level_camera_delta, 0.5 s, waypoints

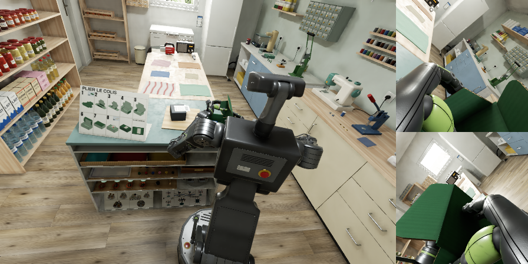R 295 667 1010, -89 0 46, 46 0 89, 96, tips 14 -12 123, 21 106 124, 4 107 126, -13 107 122, -28 104 102. L 268 667 1164, 94 0 34, 34 0 -94, 79, tips 14 24 115, 19 -69 125, 4 -70 124, -17 -142 101, -37 -122 87. Base. Camera 1701, 8 63 77, 99 -12 0

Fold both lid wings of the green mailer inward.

R500499509500501500500t501505502i500500500m500500500r500499500l500500500 L500500490500501500502t500500501i505496501m500500501r500501501l500500500 B500500500
